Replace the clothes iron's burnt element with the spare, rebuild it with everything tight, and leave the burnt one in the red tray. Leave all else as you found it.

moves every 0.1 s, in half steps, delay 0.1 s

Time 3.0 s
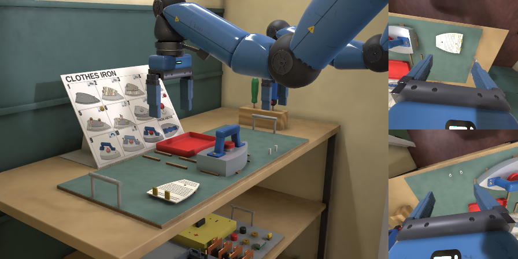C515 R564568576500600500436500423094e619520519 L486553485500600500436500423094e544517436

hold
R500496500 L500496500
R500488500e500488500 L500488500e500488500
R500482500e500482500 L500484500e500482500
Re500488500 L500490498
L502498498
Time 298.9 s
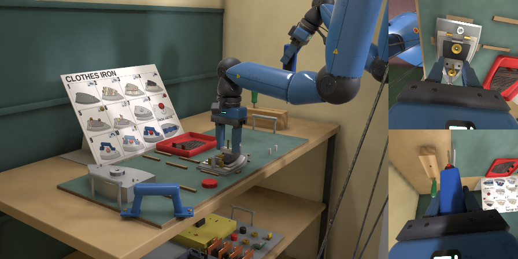C515 R583537633455586522456500410046e647535569 L524593541500600500422500562043e581534484

L496510502500496500500
L498510500
L500506498
L500502498
hold
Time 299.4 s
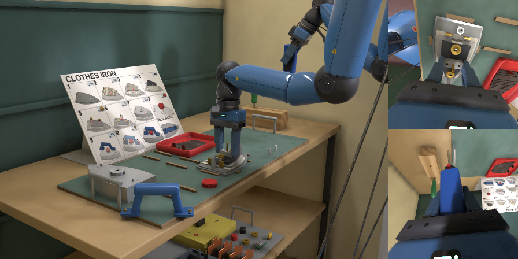C515 R582537633455587522456500410046e647535569 L524596541500600500420500560043e580534484

hold
L500504500
L500508500
hold
L500502500
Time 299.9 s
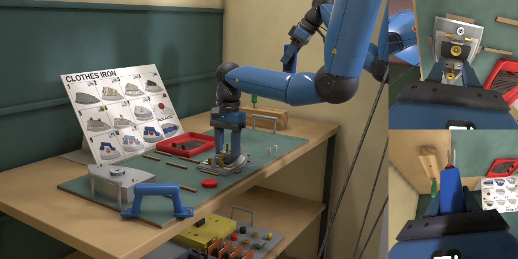C515 R583537633455586522456500410046e647534569 L524596541500600500420500560043e580534485

hold
hold
L500502500500500500514
L500502500500500500513
hold
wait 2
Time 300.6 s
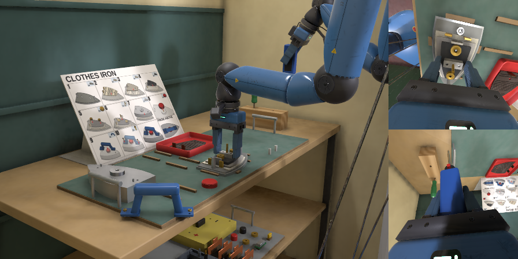C515 R583537633455587522456500410046e648535569 L524597541500600500420500560056e580534485

hold
L500490500
L500476500
L500460498
L496446498
L485450490500492500496
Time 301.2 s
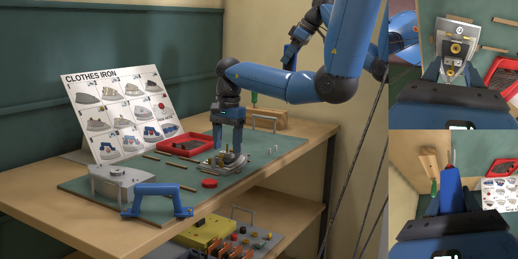C515 R583537633455586522456500410046e647535569 L524590541500600500420500560056e580534485

L468468480500478500500
L447484466500464500500
L427494454500454500506
L413498446500448500500
L412498444500444500500
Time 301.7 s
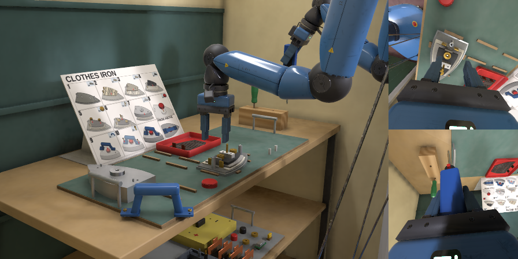C515 R583537633455586522456500410046e648535569 L510584533500600500406500534052e573533486

L412498444500442500500
L410500444498442502500
L410500442498442502500
L410498442500442500500
L410496442500442500500
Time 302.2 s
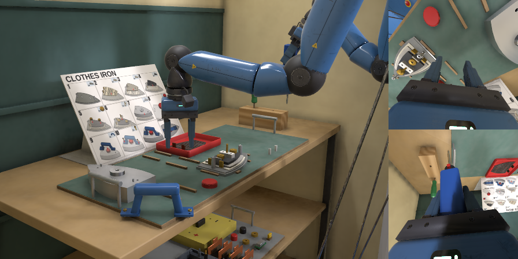C515 R583537633455586522456500410046e648535569 L485584517501600500402501479052e557528488

L408496443500442502500
L408496443498444502500
L408496443498444502500
L415502448500448502500
L432512458500456502500
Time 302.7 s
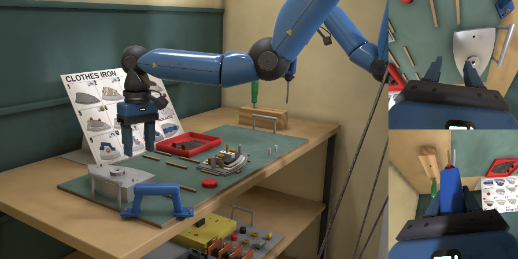C515 R583537633455586522456500410046e648535569 L459584501500600500428500431052e535517486

L457520473500472500500
L479526486500488500500
L494520495
L500508500
hold
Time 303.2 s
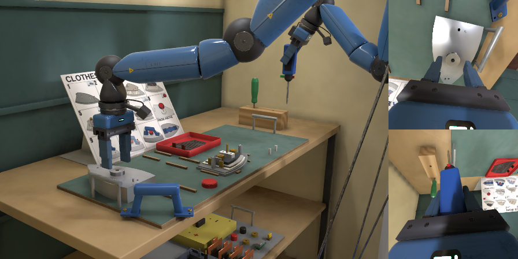C515 R582537633455587522456500410046e648535569 L451589496501600500441501419052e527511485

hold
hold
L502512500
L502522500
L502522502
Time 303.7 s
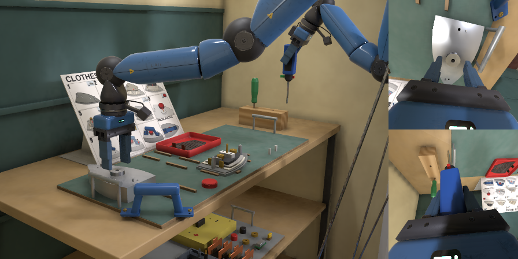C515 R583537633455586522456500410046e648535569 L451591496501600500441500419052e527510485

L500518502
L500510500
hold
hold
L502500498500500500460
L500500498500500500460
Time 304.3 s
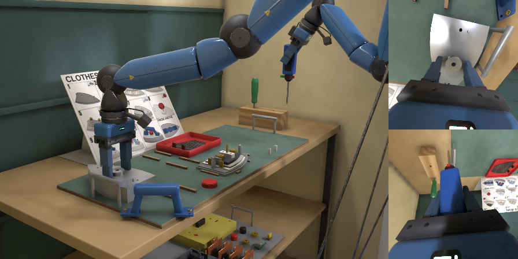C515 R582537633455586522456500410046e647535569 L451594497500600500441500419052e526509485

L500500500500500500460
hold
hold
L500498500500500502460
hold
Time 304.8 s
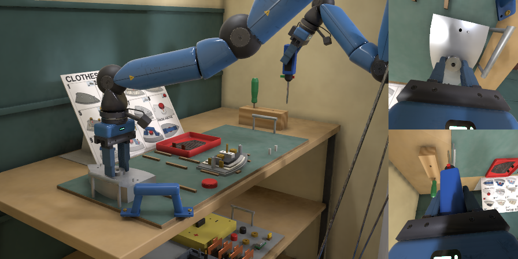C515 R582537633455587522456500410046e647535569 L451594496500600500441500419038e526509485

L500498500500500500500
L500492498
L500480498
L500478500
L500486500
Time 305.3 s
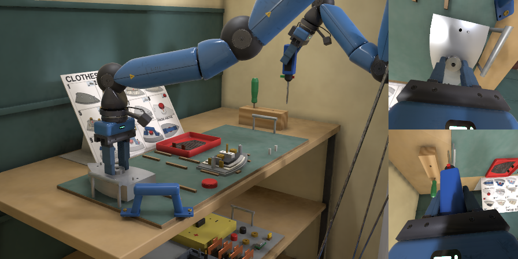C515 R582537633455587522456500410046e647535569 L451592496500600500441500419037e527510485

hold
hold
hold
L500482500
L502464502
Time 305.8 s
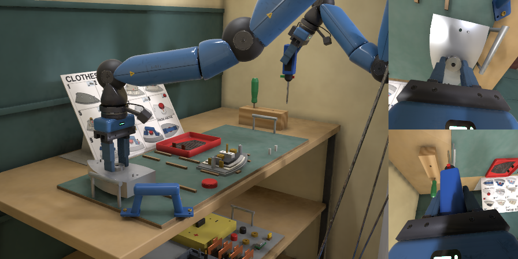C515 R582537633455587522456500410046e648535569 L451590496500600500441500419037e528511485

L504448500
L508440501500502500500
L521450510500512500500
L540470525500526498500
L560484539500540498500
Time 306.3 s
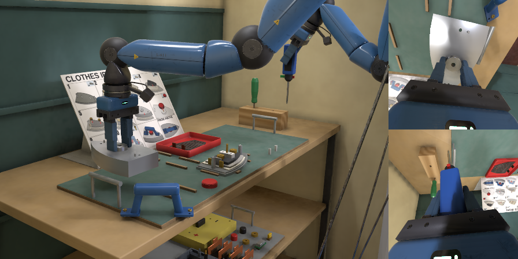C515 R582537633455587522456500410046e647535569 L455577499500600500433500425037e534516486

L579490549500550500500
L593494555500556500500
L596494557500558500500
L594492557500558500500
L592492557500558498500
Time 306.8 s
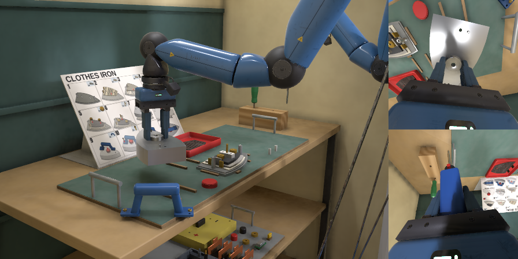C515 R583537633455587522456500410046e647535569 L480575514499600500405499469037e555528488

L592494559500558498500
L594494561500558498500
L594494559500558498500
L594494559500558500500
L592496557500558500500
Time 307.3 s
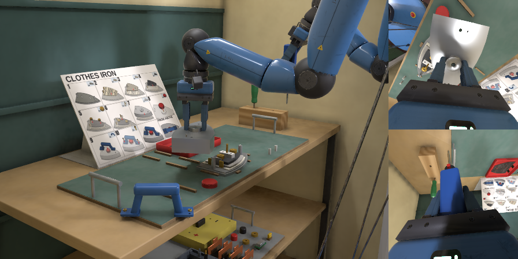C515 R582537633455587522456500410046e647535569 L505573530500600499403500524037e571532488

L587498554500556498500
L572504544502548498500
L555516534502538498500
L532540522500522500500
L515556510
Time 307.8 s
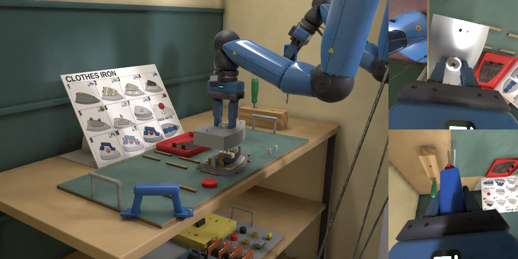C515 R583537633455586522456500410046e647535569 L523578541500600499420500560037e579534486

L506550503
L502534500
L500518498
hold
hold
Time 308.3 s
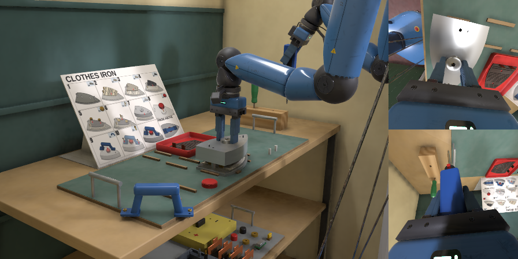C515 R582537633455586522456500410046e647535569 L524586542500600500420500560037e580534485

hold
L500502500
L500506500
L500508500
L502510498
L502514498
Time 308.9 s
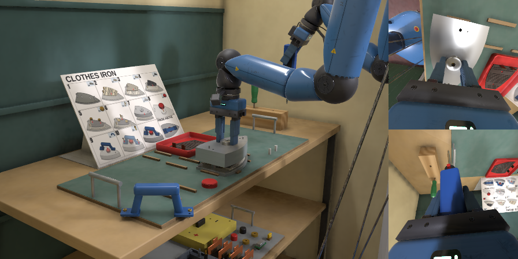C515 R582537633455587522456500410046e647535569 L523588542500600500420500560037e580534485

L500514500
L500514500
L500514500
hold
hold
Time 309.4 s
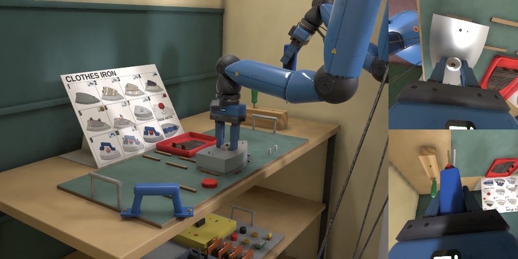C515 R583537633455586522456500410046e647534569 L524592542500600499420501560037e580534485

hold
L498504500
hold
L496504500
L496504498
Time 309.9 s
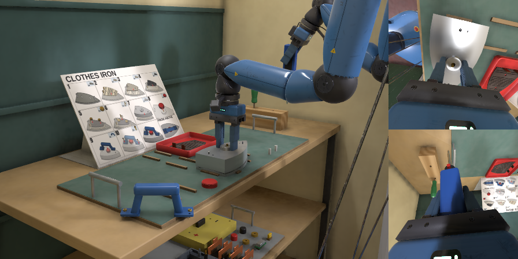C515 R583537633455586522456500410046e648535569 L523592542501600499420501560037e579534485

L498504496
L503504494
hold
L504504496
L504504500
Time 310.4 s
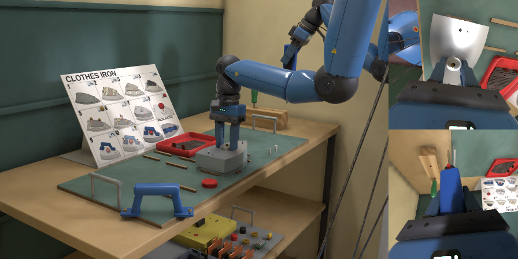C515 R583537633455586522456500410046e648535569 L523592541500600500420500560037e580534485

hold
L502506502
L500506502
hold
L498504502502500500500
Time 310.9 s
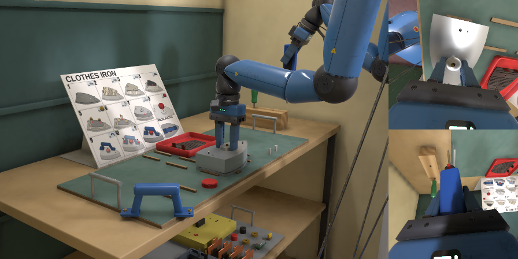C515 R583537633455586522456500410046e647534569 L523592542500600499420501560037e579534485

L500504500
hold
L502504498
hold
hold
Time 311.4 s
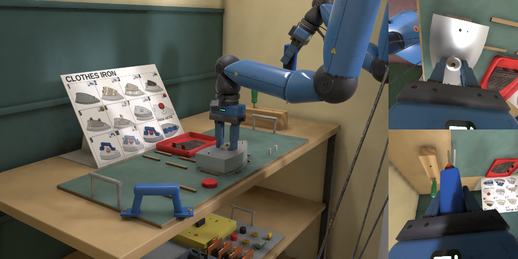C515 R583537633455586522456500410046e648535569 L523592542500600499420500560037e580534485

L500506502
L498506502
L496504500
L496504498
L496504496
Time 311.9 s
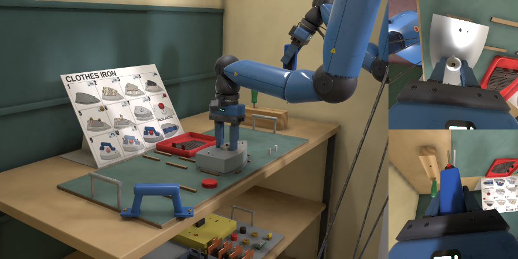C515 R583537633455586522456500410046e648535569 L523592542501600499420501560037e579534485

L499504494
L501504494
L503504494
L505504494
L507504495
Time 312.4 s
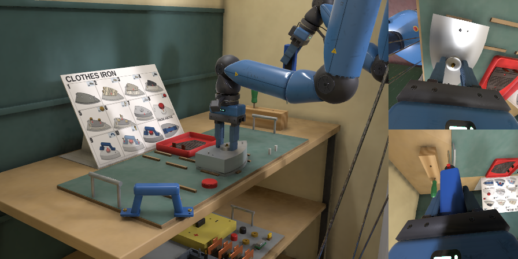C515 R583537633455587522456500410046e647535569 L523592542500600500420500560037e580534485

L506504497
L504504500
L504500502
L502498504
hold
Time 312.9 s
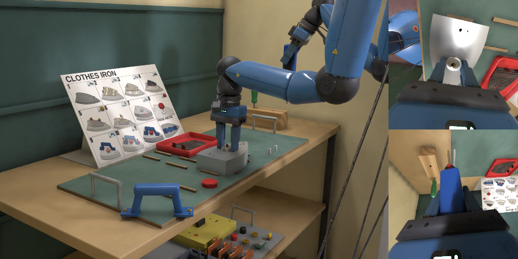C515 R582537633455586522456500410046e647535569 L524592542500600500420500560037e580534484

L498498504
hold
L496498502
L496500502
L494500499
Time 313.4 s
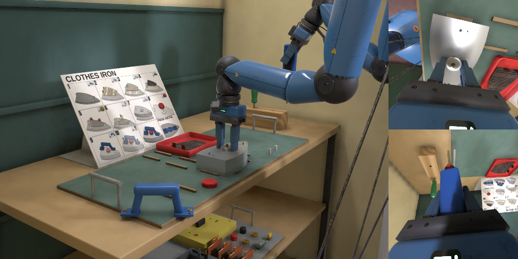C515 R583537633455586522456500410046e648534569 L524592542500600500420501560037e580534485

L496500498
L498500498
hold
hold
hold
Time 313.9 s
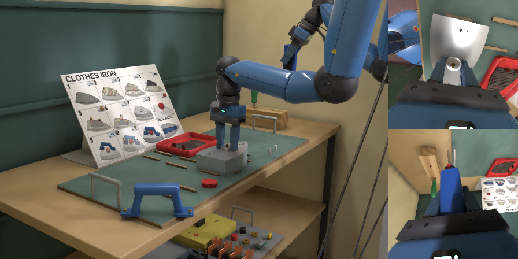C515 R583537633455586522456500410046e648535569 L524592542500600500420500560037e580534485

L498500498500500500515
hold
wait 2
L500500500
hold
L502496500
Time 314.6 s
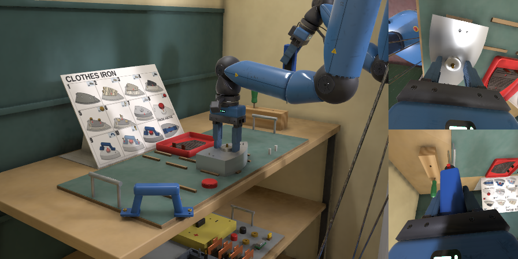C515 R582537633455587522456500410046e647535569 L523592541500600500420500560052e580534485

L502484498
L500470496500500500504
L496462485
L491464473
L484478448
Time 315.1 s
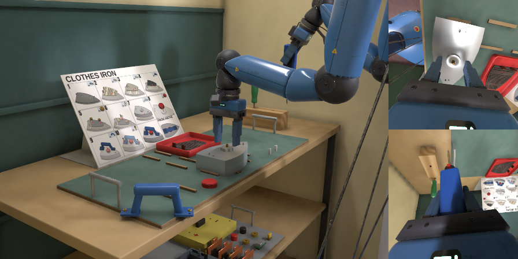C515 R583537633455586522456500410046e647535569 L523587540500600500420500560053e580534484

L476492423500498500500
L470502408
L465504401
L464500403
L468500412
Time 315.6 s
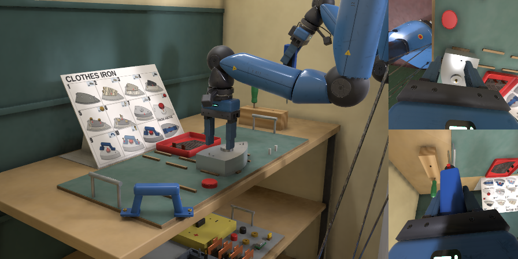C515 R583537633455586522456500410046e648535569 L515584517501600501420500560056e585535478

L474510429498498502500
L482524448
L489546469
L498560484
L499552494
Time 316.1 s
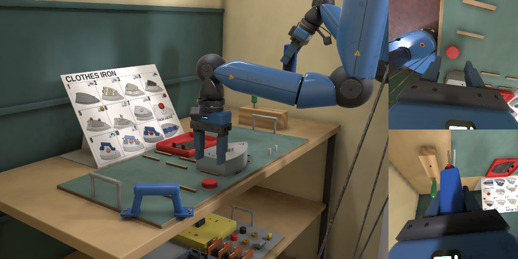C515 R583537633455586522456500410046e648535569 L510592502500600500419500559056e586535477

L498534498
L500516500
hold
hold
hold
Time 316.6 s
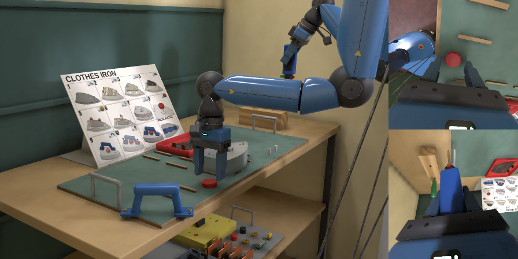C515 R583537633455586522456500410046e647535569 L510598502500600500419500559056e586535477

L498512498
L498524498
L500524498
L500518498
hold
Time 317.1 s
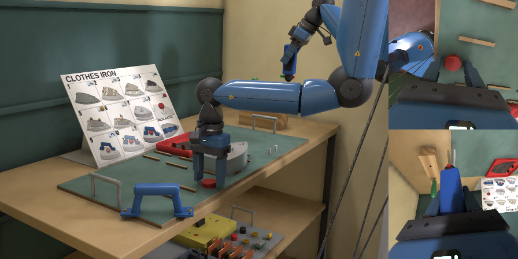C515 R582537633455587522456500410046e647535569 L509603501500600500419500559056e585535477

L500502500
L500500500500500500460
L500500500500500500460
L500500500500500500460
hold
L502498500500500500460
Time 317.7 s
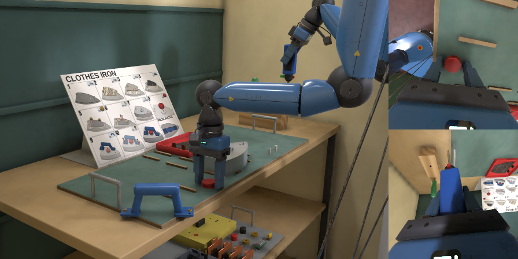C515 R583537633455586522456500410046e647535569 L509604501500600500419500559042e585535477

L502498498500500500460
L500498498
L500488500
L500478500
L500484498
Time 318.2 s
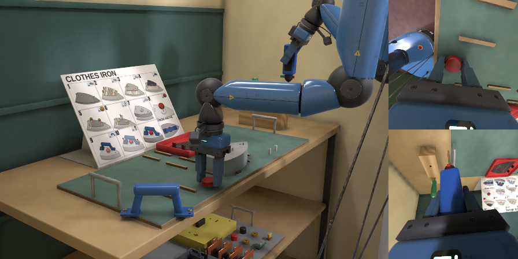C515 R582537633455586522456500410046e647535569 L509601501500600500419500559041e586535477

L502494498
L500498500
hold
hold
hold
L500482500
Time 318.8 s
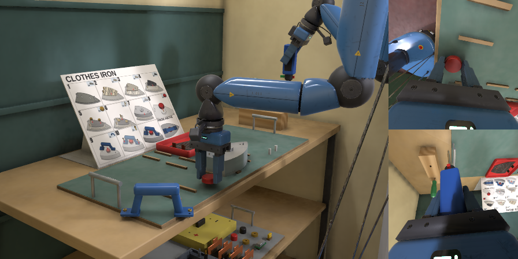C515 R582537633455587522456500410046e647535569 L509600501500600500419500559041e586535477

L500464500
L502452500
L505446507
L509456527
L515474548
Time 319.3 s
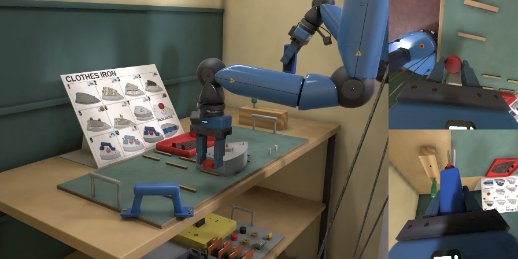C515 R583537633455586522456500410046e648535569 L510588504499600500419500559041e586535477

L522488571
L528494588502502498500
L536494597
L537494599
L532494592
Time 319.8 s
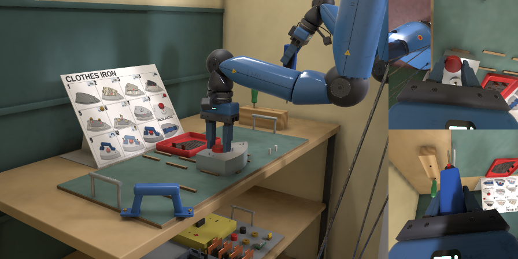C515 R583537633455587522456500410046e647535569 L519586528500600499420500560041e583535480

L527496580500502500500
L520498557
L512498534
L506498515
hold
